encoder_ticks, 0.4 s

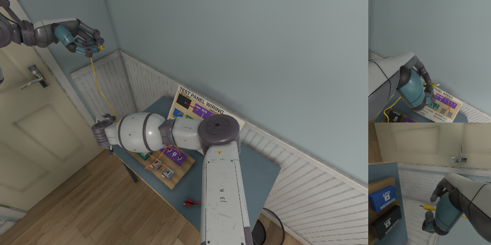R joints 98 2 -108 90 17 -56 20, 720 300 193, 79 -19 -59, 17 98 -9, 16, tips 24 32 134, 25 84 135, 8 54 93. L joints 71 59 -26 108 92 -61 60, 706 235 603, 3 -85 -53, -100 -4 0, 0, tips 26 -43 134, 28 -67 136, 9 -56 79. Torso joints 523. Base. Camera 233 -125 910, 60 9 -80, 18 -98 3
3159,2068,824,3073,2244,1415,2273,16,24,32,134,25,84,135,8,54,93,2859,2723,1749,3278,3093,1351,2733,0,26,-43,134,28,-67,136,9,-56,79,523,0,0,2048

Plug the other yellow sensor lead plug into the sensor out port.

3159,2073,824,3078,2241,1413,2273,11,25,35,133,26,81,134,8,54,92,2859,2723,1749,3278,3093,1351,2733,0,27,-53,130,29,-58,131,9,-55,78,523,0,0,2048
